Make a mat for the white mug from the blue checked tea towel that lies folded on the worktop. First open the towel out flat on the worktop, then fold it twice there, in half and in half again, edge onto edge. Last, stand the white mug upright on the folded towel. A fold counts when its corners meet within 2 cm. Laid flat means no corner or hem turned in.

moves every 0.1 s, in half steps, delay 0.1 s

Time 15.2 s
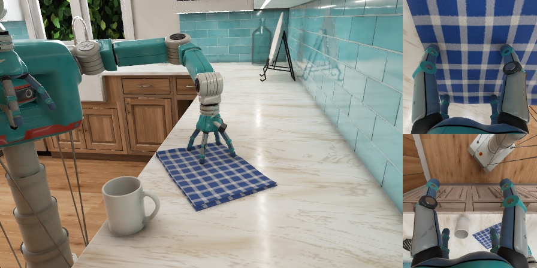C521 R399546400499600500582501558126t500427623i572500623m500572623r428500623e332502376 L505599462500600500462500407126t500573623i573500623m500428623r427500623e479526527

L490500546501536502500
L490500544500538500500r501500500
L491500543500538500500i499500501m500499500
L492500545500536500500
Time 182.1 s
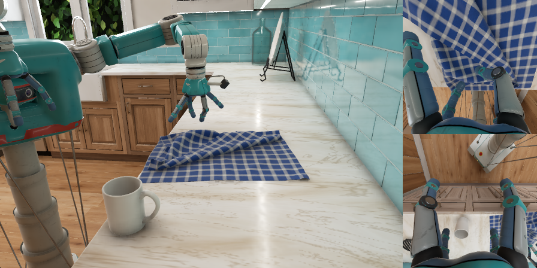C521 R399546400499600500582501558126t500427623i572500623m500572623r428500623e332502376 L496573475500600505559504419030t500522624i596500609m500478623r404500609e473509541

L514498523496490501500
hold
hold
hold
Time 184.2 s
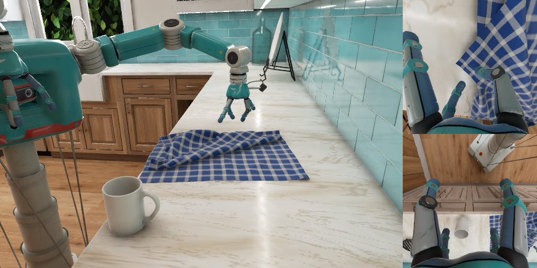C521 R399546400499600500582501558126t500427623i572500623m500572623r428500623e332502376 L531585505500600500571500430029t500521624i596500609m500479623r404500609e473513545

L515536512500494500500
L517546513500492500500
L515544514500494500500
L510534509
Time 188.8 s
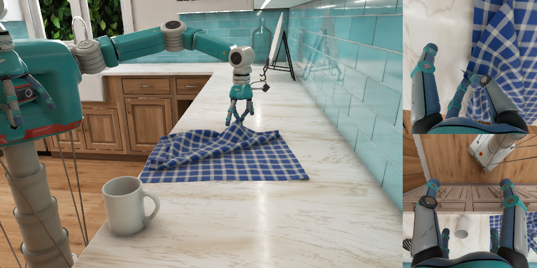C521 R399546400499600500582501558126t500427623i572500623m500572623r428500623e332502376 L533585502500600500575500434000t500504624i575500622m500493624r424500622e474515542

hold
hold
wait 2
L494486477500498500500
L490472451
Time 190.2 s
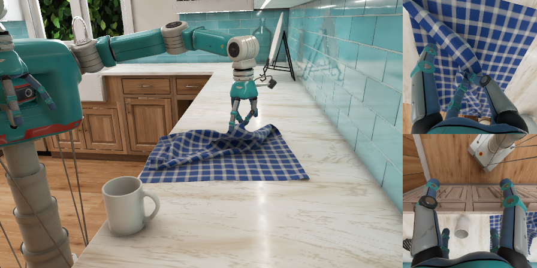C521 R399546400499600500582501558126t500427623i572500623m500572623r428500623e332502376 L531575460505600498581495441000t500503624i575500622m500493624r425500622e479515516

L537522411490494482500
L549528426485494474500
L555528450483494468500
L557528468481496469500
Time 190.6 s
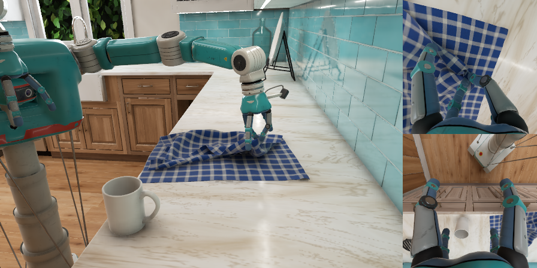C521 R399546400499600500582501558126t500427623i572500623m500572623r428500623e332502376 L541581441519598489581478446000t500503624i575500622m500493624r425500622e477522496

L555528477481496469500
L555526481480496467500
L553524488481496469500
L549524496483496470500
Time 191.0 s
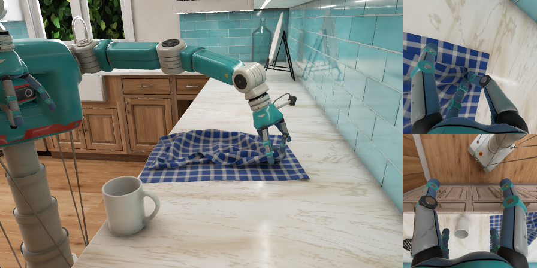C521 R399546400499600500582501558126t500427623i572500623m500572623r428500623e332502376 L554587435542588477574452454000t500503624i575500622m500493625r425500622e476529494

L542520498485496475500
L530512500488496483500
L515504501494498489500
L505498502
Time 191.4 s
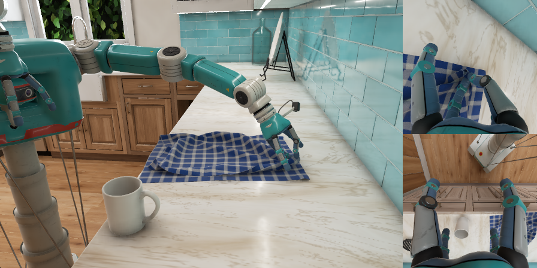C521 R399546400499600500582501558126t500427623i572500623m500572623r428500623e332502376 L562591435556577471567437461000t500503623i575500622m500493625r425500622e476534494

hold
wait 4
L499496503
hold
L499496503
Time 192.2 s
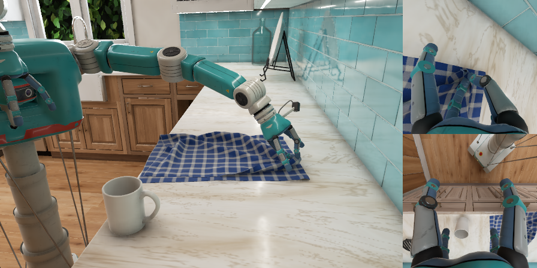C521 R399546400499600500582501558126t500427623i572500623m500572623r428500623e332502376 L562591435557577471566436461000t500503623i575500622m500493625r425500622e476535494

hold
hold
L504504501496500495500
L509510501495500491500
L511512501494500489500
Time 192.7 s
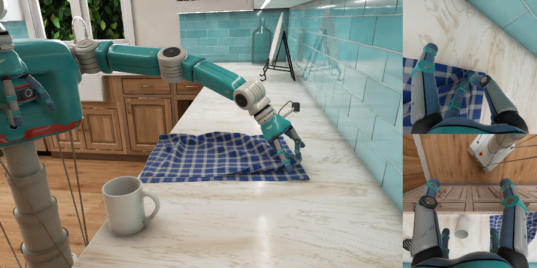C521 R399546400499600500582501558126t500427623i572500623m500572623r428500623e332502376 L563592435559575469564434462000t500503623i575500622m500493625r425500622e476535495

L510508499494500489500
L504504499
hold
hold
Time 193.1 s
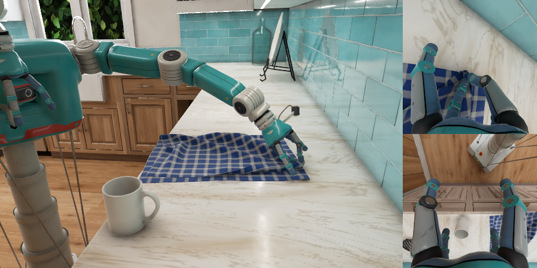C521 R399546400499600500582501558126t500427623i572500623m500572623r428500623e332502376 L565594434563571467561429464000t500503623i575500622m500493625r425500622e476537495

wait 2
Lt500480485i502500499m500531475r498500499
Lt500495493i511500494m500514488r489500494
Lt500512500i514500492m500495497r485500491
Lt500515500i516500490m500489499r487500492
Lt500516501i512500491m500487499r489500492
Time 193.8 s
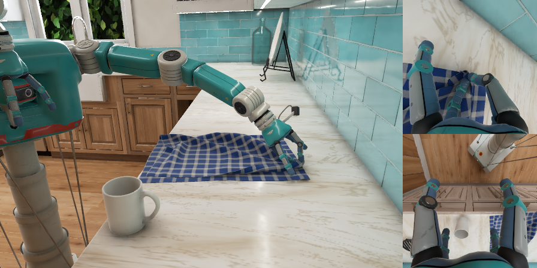C521 R399546400499600500582501558126t500427623i572500623m500572623r428500623e332502376 L565594434563571467561429464000t500505622i583500618m500492623r416500618e476537495

Lt500509500m500490501r492500493
Lt500502500i504500496m500496500
Lm500499501
L494480506i501500500
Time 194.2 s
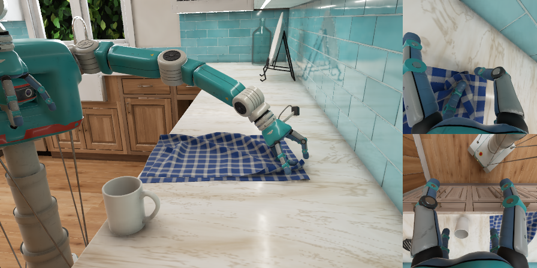C521 R399546400499600500582501558126t500427623i572500623m500572623r428500623e332502376 L565594434563571467561429464025t500520623i595500609m500481622r406500610e476537495

L483456512t500501500i500500501m500498500r499500500
L469440534501500504500t500510500i501500500m500490500
L452440559504500507500t500513500m500487500
L452452565505500509500
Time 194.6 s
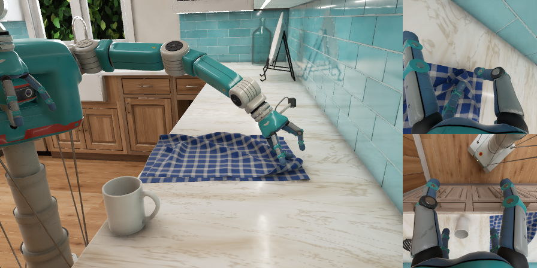C521 R399546400499600500582501558126t500427623i572500623m500572623r428500623e332502376 L562587438562571468561430464029t500521623i596500608m500479623r403500608e479528504

L462468555505500509500m500494500e498452562
L476480534503500508500e497470535
Le499492515
L497496503
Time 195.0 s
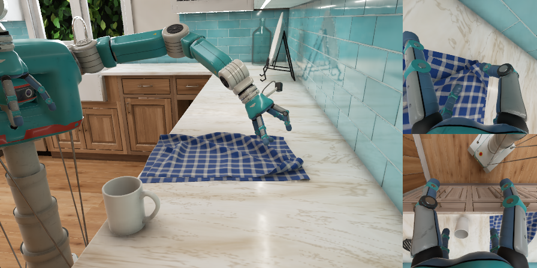C521 R399546400499600500582501558126t500427623i572500623m500572623r428500623e332502376 L553579449558576470565435462050t500532623i596500609m500469623r404500609e479518519

hold
hold
L499504492498500494500
L500514475494498489500
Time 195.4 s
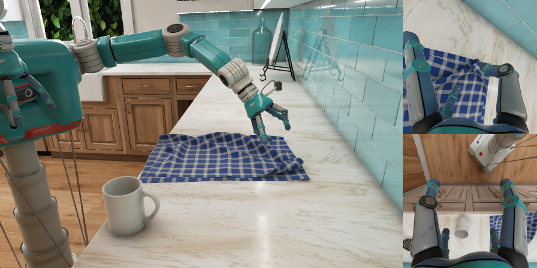C521 R399546400499600500582501558126t500427623i572500623m500572623r428500623e332502376 L553579449558576470566435462050t500532623i596500609m500468623r404500609e479518519

L499526460488498485500
L499532448485500480500
L498534452485500482500
L502532468492500488500
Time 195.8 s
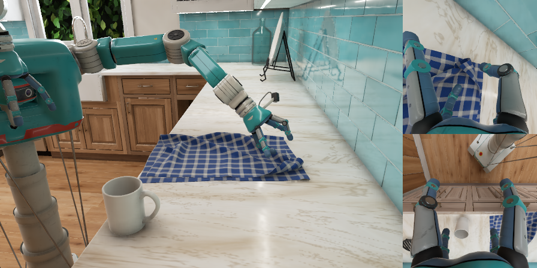C521 R399546400499600500582501558126t500427623i572500623m500572623r428500623e332502376 L553586439567565464557424468050t500532623i596500609m500468623r404500609e479522514

L506526481496500495500
L512520485
L514510485499500498500
L516502484499502496500
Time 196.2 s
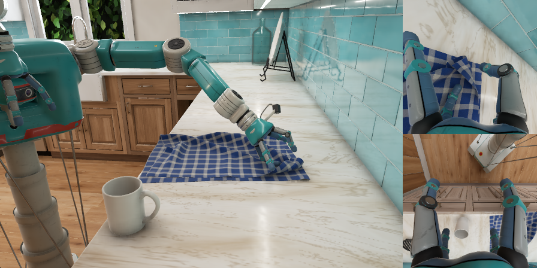C521 R399546400499600500582501558126t500427623i572500623m500572623r428500623e332502376 L555591435569562463554421471050t500532623i596500609m500468623r404500609e479529509

L520498485
L520498485
L518496483499500498500
L518496483499500496500
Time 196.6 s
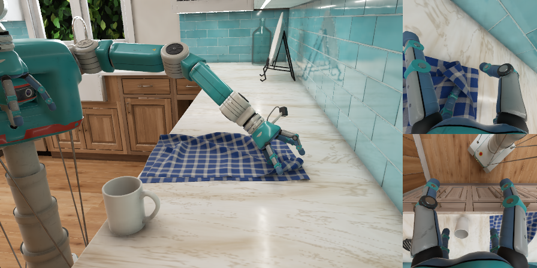C521 R399546400499600500582501558126t500427623i572500623m500572623r428500623e332502376 L560592430570560462553420471050t500532623i596500609m500468623r404500609e478532502

L520496485497502497500
L520496485
L520494485499500498500
L518496483499500496500
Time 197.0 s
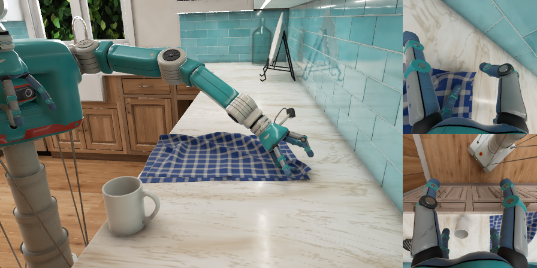C521 R399546400499600500582501558126t500427623i572500623m500572623r428500623e332502376 L565592427570559460551419471050t500532623i596500609m500468623r404500609e476536495

L511496490
L505496496
hold
hold
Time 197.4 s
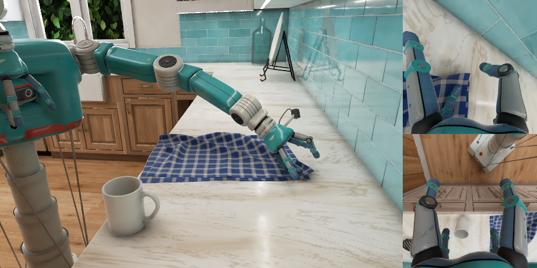C521 R399546400499600500582501558126t500427623i572500623m500572623r428500623e332502376 L567592424571558460550418472050t500532623i596500609m500468623r404500609e473541488

hold
hold
hold
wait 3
L491470505503500503500t500492500m500508500
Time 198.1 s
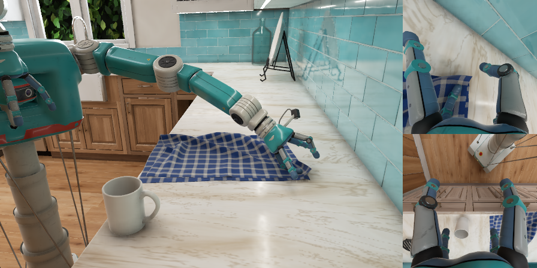C521 R399546400499600500582501558126t500427623i572500623m500572623r428500623e332502376 L567592424571558460550418472050t500532623i596500609m500468623r404500609e473541488

L480446509507502508500t500498500m500504499
L465440514513504514500t500490497i499500501m500515495r502500501e517424543
Re500502500 L448450516521508518500t500496500i500500499m500505500r500500499e512432536
L446466514524510521500r499500499
